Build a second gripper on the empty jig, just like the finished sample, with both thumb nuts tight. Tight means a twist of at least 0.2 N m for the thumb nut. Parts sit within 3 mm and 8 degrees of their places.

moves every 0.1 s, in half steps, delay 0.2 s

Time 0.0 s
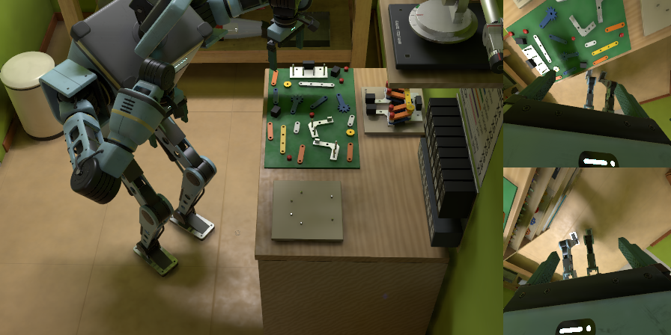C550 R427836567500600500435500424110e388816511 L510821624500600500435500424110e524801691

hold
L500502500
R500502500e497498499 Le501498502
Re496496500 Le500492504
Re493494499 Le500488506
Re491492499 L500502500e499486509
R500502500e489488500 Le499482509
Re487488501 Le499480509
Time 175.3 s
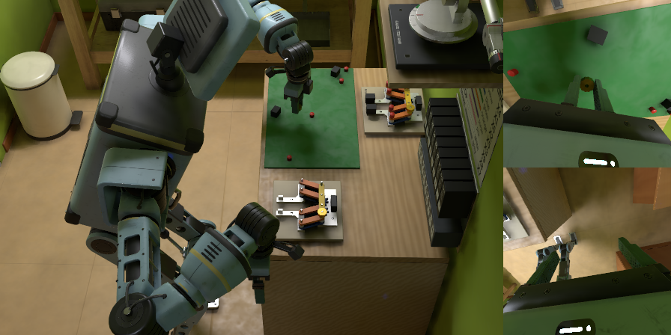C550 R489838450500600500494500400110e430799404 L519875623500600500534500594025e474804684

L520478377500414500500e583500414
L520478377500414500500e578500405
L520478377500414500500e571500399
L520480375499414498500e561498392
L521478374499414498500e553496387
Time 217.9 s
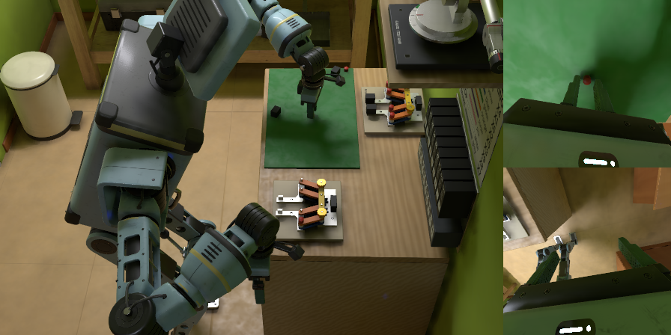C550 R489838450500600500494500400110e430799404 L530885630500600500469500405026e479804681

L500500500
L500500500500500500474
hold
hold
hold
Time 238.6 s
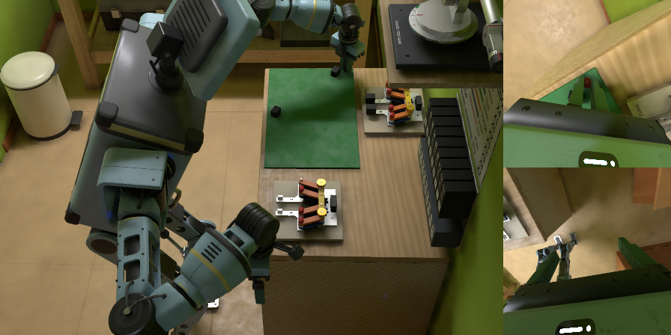C550 R489838450500600500494500400110e429799404 L563887683500600500567500426014e490810671

L486442460
L472450427e469478535
L464466402
L460482389
L460490382
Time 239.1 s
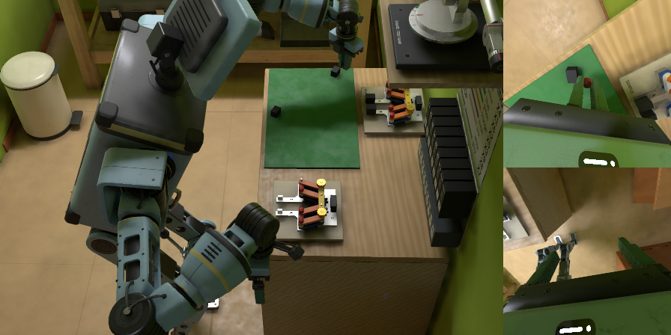C550 R489838450500600500494500400110e430799404 L560877674501600500567500425014e484805676

L460490382
L460490382
L458490383e516490487
L458490383
L462488382
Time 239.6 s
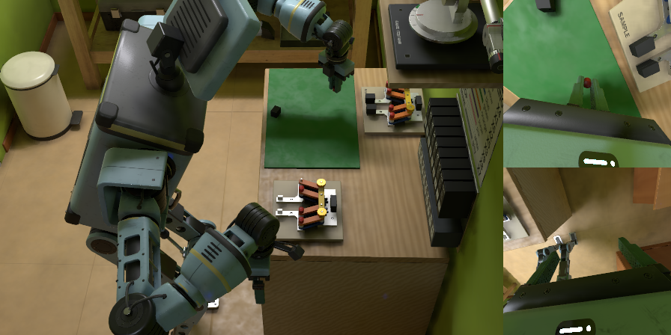C550 R489838450500600500494500400110e430799404 L548872640501600501567500426014e482803679

L460490382
L460488382
L460490382e547492450
L459490385
L459490385
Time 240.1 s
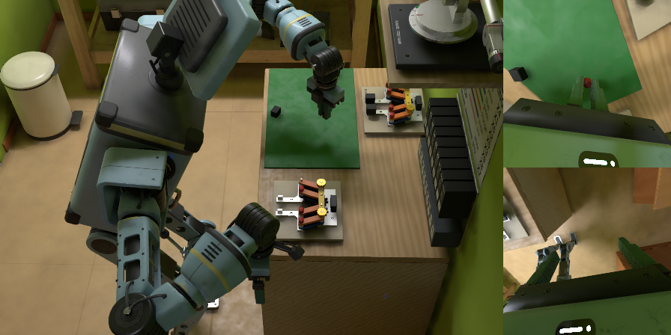C550 R489838450500600500494500400110e430798404 L537869608501600500567500426014e490802671

L457492386
L457492386
L459490385e546494412
L459490385e543492404
L461494391e534498406
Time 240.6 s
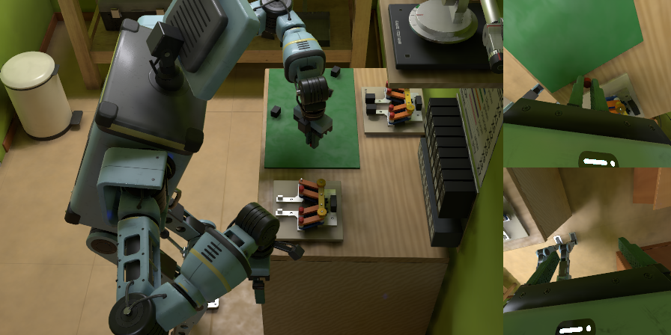C550 R489838450500600500494500400110e430799404 L526867577500600500567500426014e504801653

L470512417
L480530446
L492538475
L497530493
L500516500
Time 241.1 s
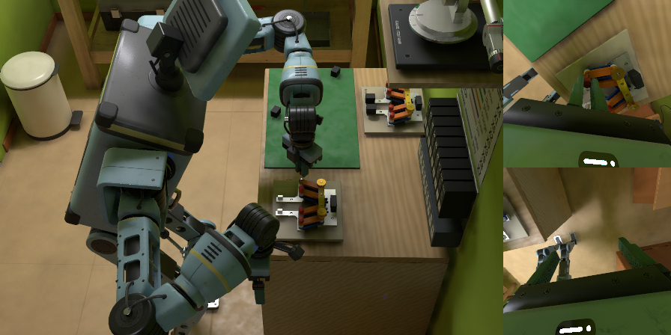C550 R489838450500600500494500400110e430799404 L518870554500600500567500426014e512802631

hold
hold
L500506500
L498510501
L498514501
L500514500
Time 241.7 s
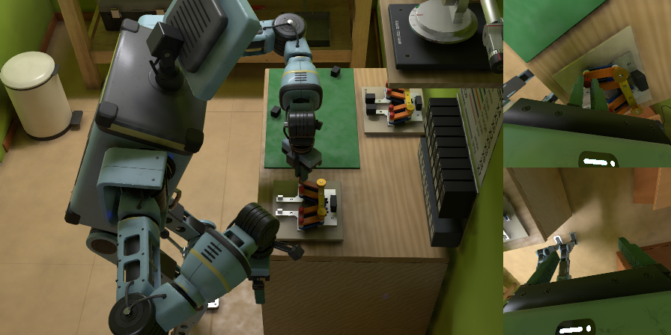C550 R489838450500600500494500400110e430799404 L518873554500600500567500426014e512805630

hold
L500502500
hold
hold
L500512500
L500522500
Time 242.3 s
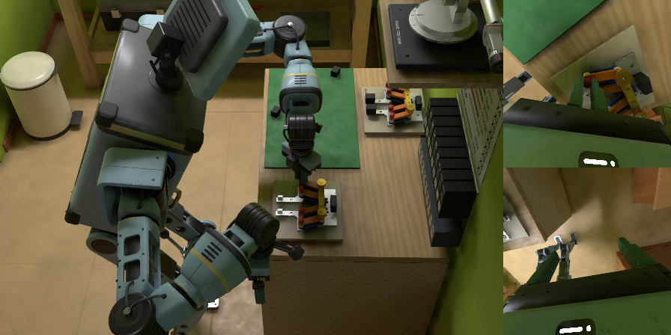C550 R489838450500600500494500400110e430799404 L517876554500600500567500426014e512807630

hold
L498518501
hold
hold
L500512500
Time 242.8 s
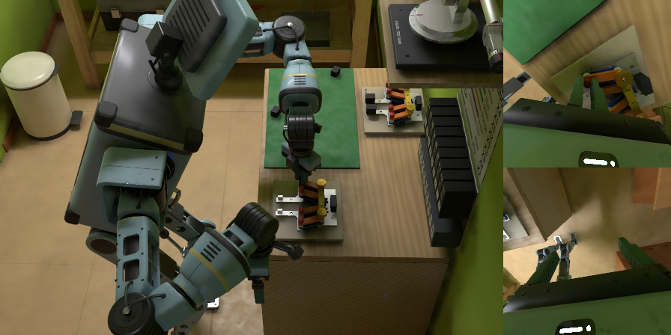C550 R489838451500600500494500400110e429799404 L518877554501600500567499426014e512807630

L500504500
L500496500
L500490500
L500490500
hold
hold
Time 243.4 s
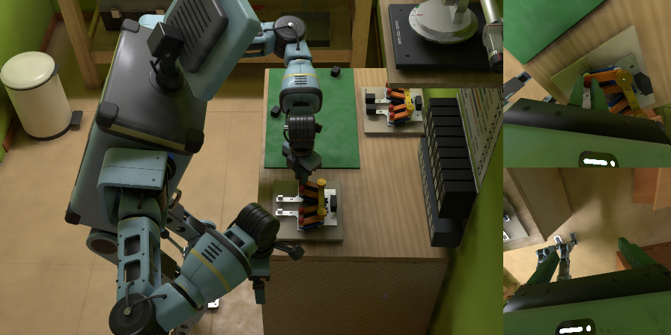C550 R489838450500600500494500400110e430799404 L518876554500600500567500426014e512807630

L500500500
L500506500500500500514
L500506500500500500508
hold
hold
